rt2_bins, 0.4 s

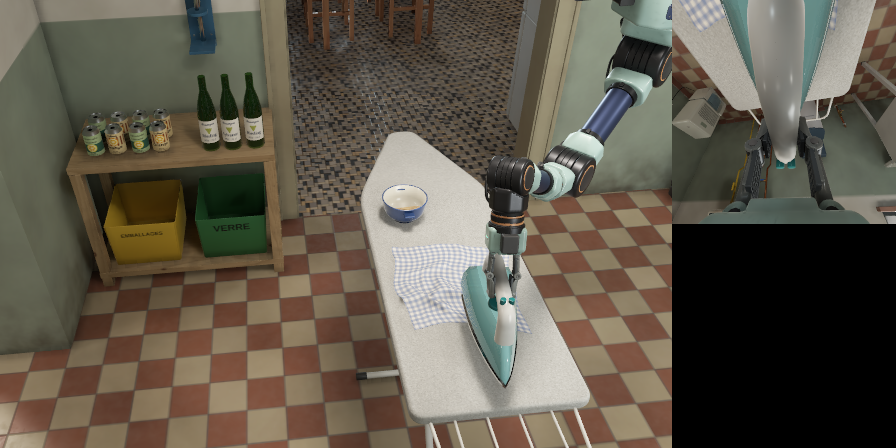R 507 422 1071, 9 35 -93, -97 25 0, 28. Base. Camera 1014 1285 1985, -15 -77 -62, -98 21 -2

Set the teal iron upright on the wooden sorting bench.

0 121 121 138 128 129 93 254 128 128 128
